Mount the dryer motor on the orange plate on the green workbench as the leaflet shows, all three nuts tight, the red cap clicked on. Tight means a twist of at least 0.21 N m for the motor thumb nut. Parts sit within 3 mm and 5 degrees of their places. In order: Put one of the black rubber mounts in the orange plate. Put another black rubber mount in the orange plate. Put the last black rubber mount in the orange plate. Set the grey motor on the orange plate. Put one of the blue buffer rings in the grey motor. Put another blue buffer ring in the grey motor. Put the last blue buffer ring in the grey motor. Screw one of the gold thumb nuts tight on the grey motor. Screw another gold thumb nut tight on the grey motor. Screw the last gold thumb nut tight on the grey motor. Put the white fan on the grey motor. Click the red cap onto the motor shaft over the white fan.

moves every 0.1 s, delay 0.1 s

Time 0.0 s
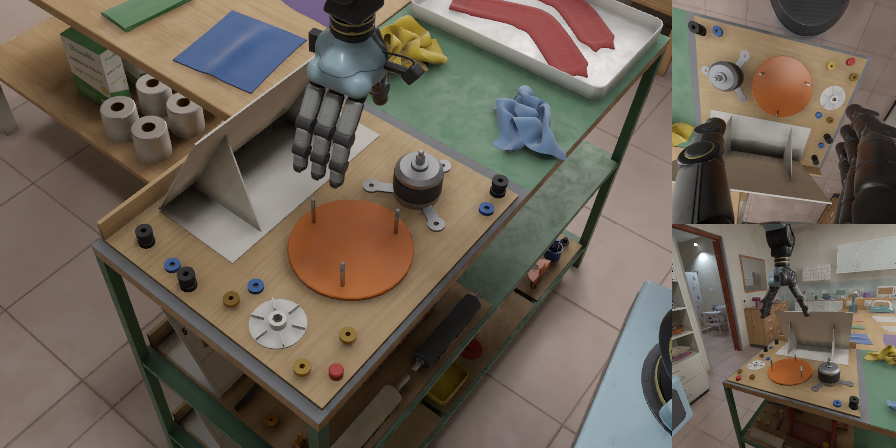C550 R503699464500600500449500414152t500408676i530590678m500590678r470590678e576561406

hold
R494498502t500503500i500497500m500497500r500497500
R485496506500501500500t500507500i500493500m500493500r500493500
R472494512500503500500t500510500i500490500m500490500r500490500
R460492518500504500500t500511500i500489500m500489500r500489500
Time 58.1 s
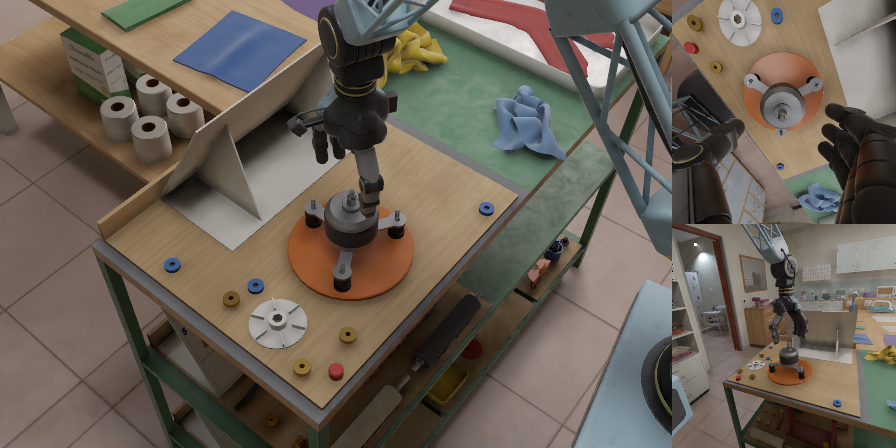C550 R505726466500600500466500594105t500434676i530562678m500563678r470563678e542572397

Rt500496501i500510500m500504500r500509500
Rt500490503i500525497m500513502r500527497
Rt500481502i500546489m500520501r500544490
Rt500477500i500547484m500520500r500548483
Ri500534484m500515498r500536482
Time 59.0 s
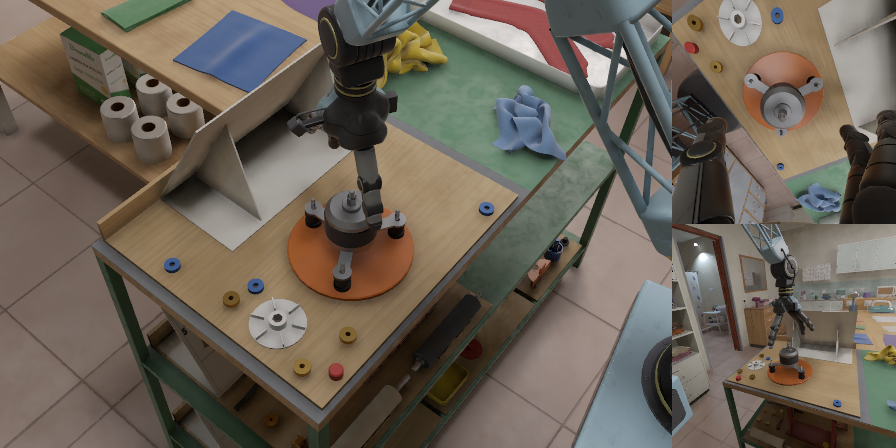C550 R505726466500600500466500594152t500409677i530621660m500590678r470623658e542572397

R509504503500499500500t500504500m500494500
R518509507500498500500t500508500m500491500
R528516512500497500500t500510500m500490500
R535520515500496500500t500511500m500490500
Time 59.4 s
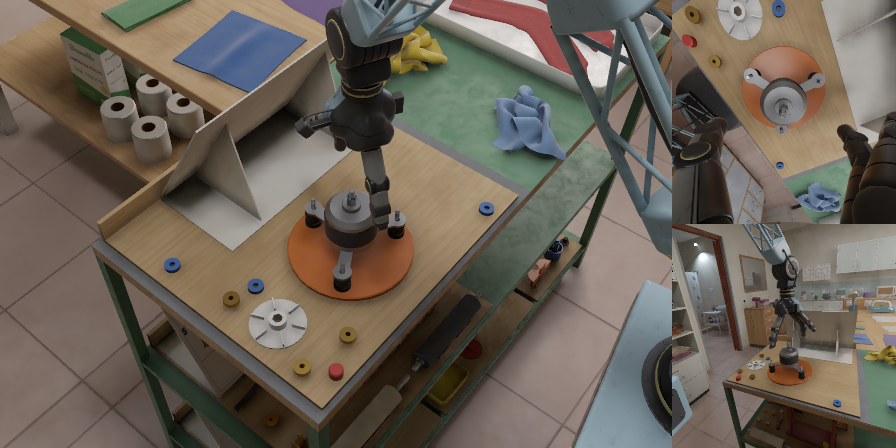C550 R508727468500600500464500593149t500412676i530625657m500584678r470625657e543572399

R541523516500495500500t500509500m500489500
R544523518500495500500t500508500m500489500
R547525519500495500500t500506500m500489500
R548526519500495500500t500506500m500489500
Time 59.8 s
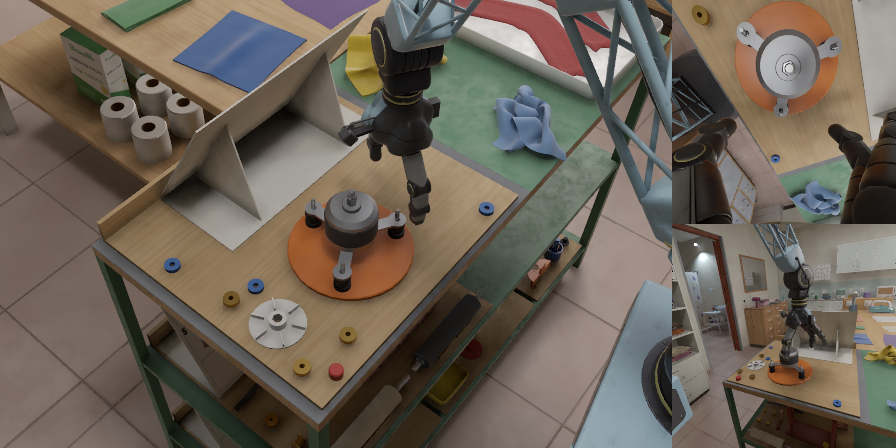C550 R525737474500600500458500591124t500423677i530625657m500571678r470625657e548575410

R548526519500495500500t500507499m500489500
R548525517500495500500t500508499m500489500
R547525517501495500500t500508499m500489500
R545526517501495500500t500508500m500489500
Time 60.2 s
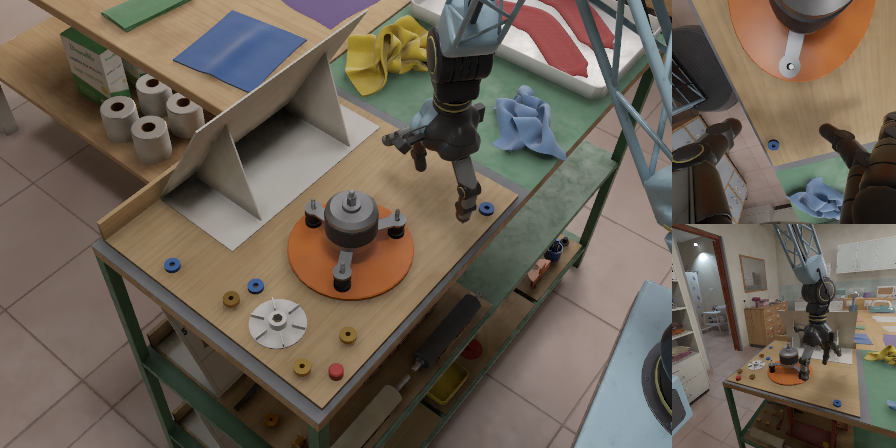C550 R545748483500600500451500587104t500431676i530625657m500558678r470625657e556579425

R540523516500495500500t500509500m500488495
R536519514500496500500t500509500m500488490
R526512510t500510500m500489486
R517508505501499500500t500510500m500490486
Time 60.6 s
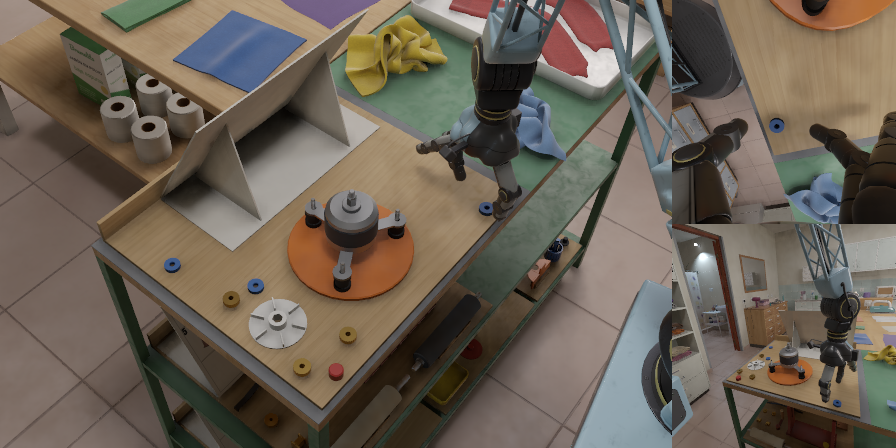C550 R563758490500600500445500583080t500440676i530625657m500543674r470625657e567585438

R507503502t500509500m500491491
R502501501500499500500t500510495m500496495
Rt500511490m500497499
Rt500511485
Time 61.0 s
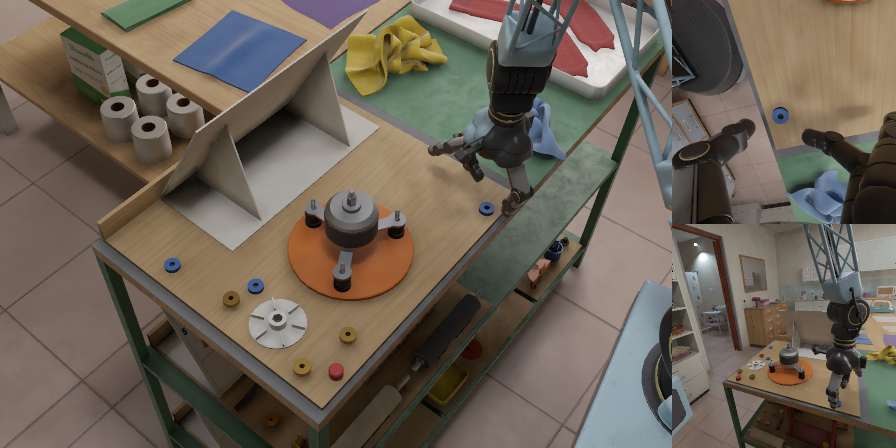C550 R567760491500600500443500582058t500450675i530625657m500532661r470625657e570587441

Rt500511485
Rt500509491
Rt500504501i500498502m500493497r500499501
Rt500495505i500499500m500499500r500500499
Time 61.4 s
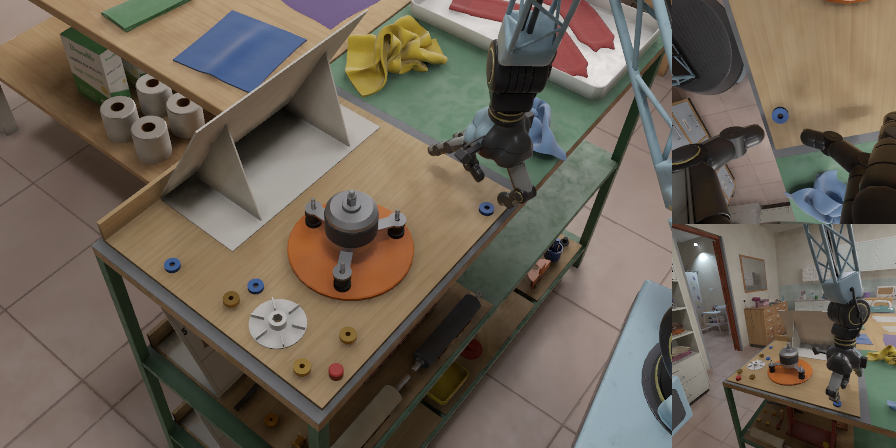C550 R567760491500600500443500582042t500465659i530625657m500531660r470625657e570587441

Rt500498499
R500501499t500501497i500501499m500503501
R499508497t500504496i500503497
R499515496t500500499m500500499r500504496
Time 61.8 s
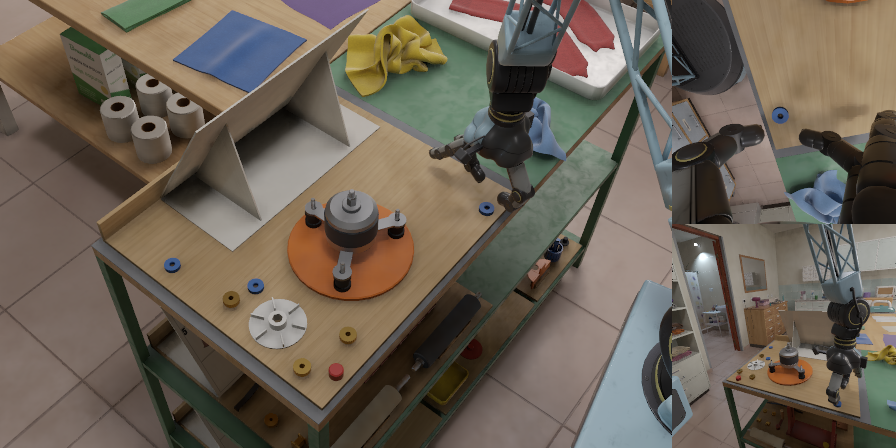C550 R567760491500600500443500582042t500464660i530620661m500529660r470620661e570587441

R499521497t500504499i500501499m500491497r500503498
R499521498t500502499i500503497m500501500r500505496
R499517498m500502501
R500511498t500501500i500505496r500503497
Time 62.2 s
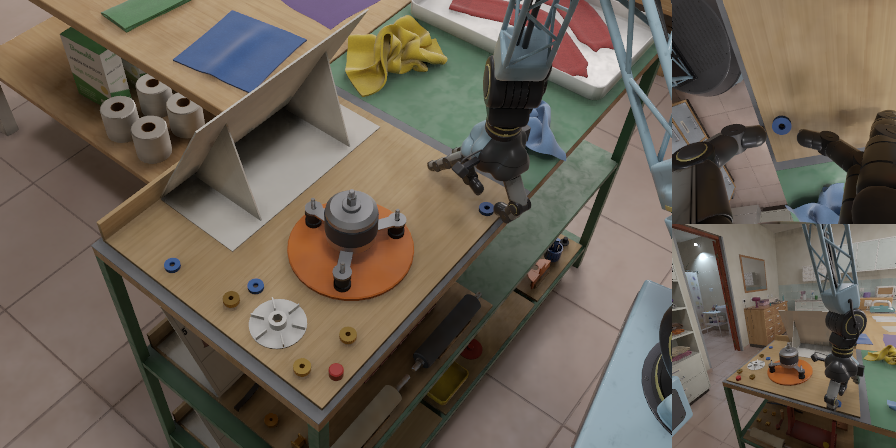C550 R567768490500600500443500582035t500467658i530620661m500525658r470622660e569592446

Ri500503497
R500501500i500505496r500502498
Rr500504497
hold
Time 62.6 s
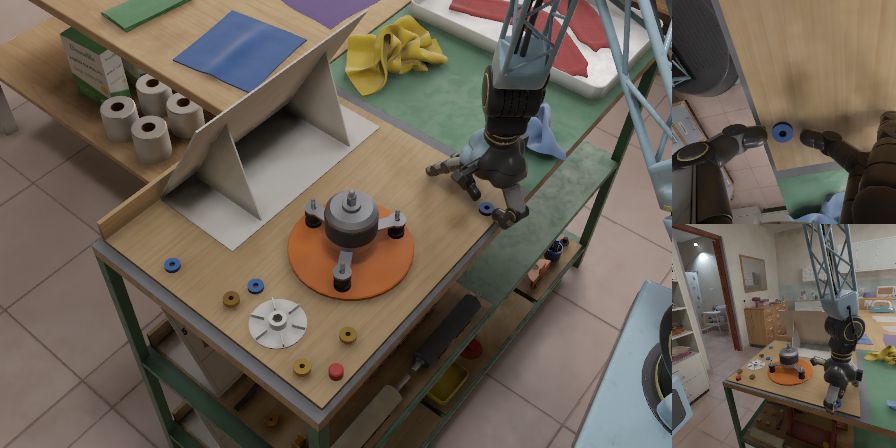C550 R567771490500600500443500582039t500468658i530623659m500530660r470622660e569594448

Rt500503500m500498500r500502498
Rt500505500m500495500
Rt500505500
Rt500504500m500495500
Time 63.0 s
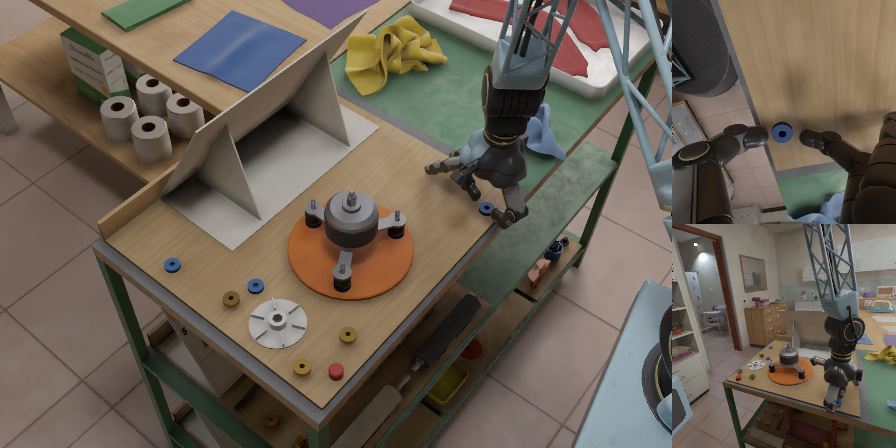C550 R567771490500600500443500582035t500470658i530625657m500528660r470625657e569594448

Rt500503500m500495500
Rm500495500
Rt500503500m500495500
Rt500503500m500495500
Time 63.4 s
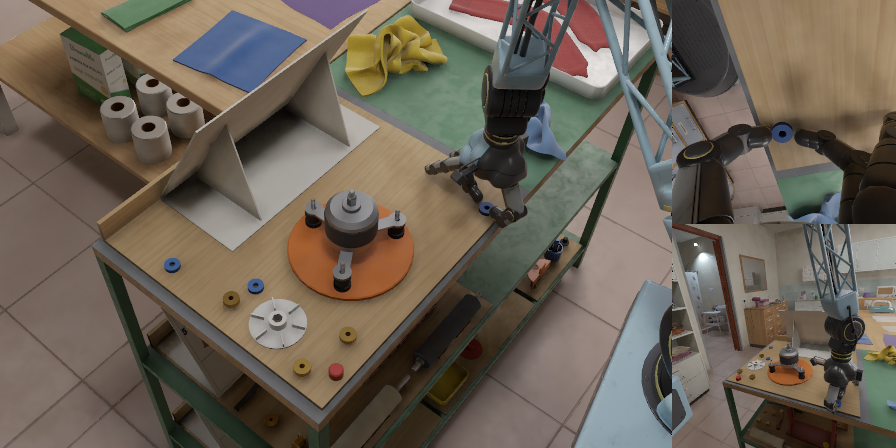C550 R567771490500600500443500582025t500473658i530625657m500522660r470625657e569594448

Rt500504500m500495500
Rt500504499m500495500
Rt500500499m500498499
Rt500503498i500496503m500495497r500496503
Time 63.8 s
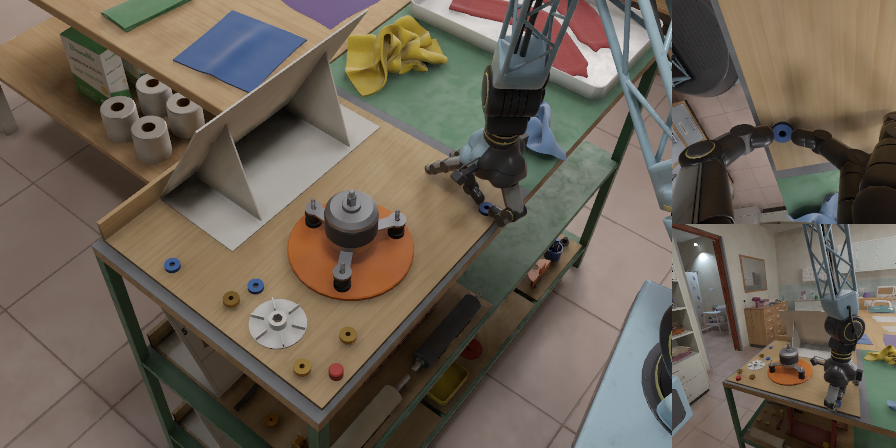C550 R567771490500600500443500582020t500476659i530625657m500519661r470625657e569594447

Rt500505497i500493506m500491495r500493506
Rt500506497i500493506m500491495r500493506
R500498500t500507497i500492506m500489495r500492506
R500488499i500492506r500492506
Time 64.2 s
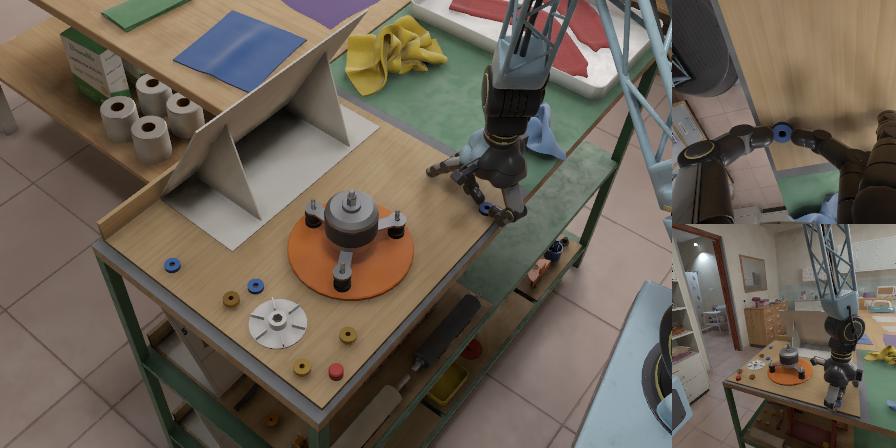C550 R567771490500600500443500582020t500475658i530619661m500518660r470619662e569594448

R498478498i500492506r500492506e495484483
R489470495i500492505r500492505e490480475
R476469491i500492505r500492505
R461470486i500492505r500492505
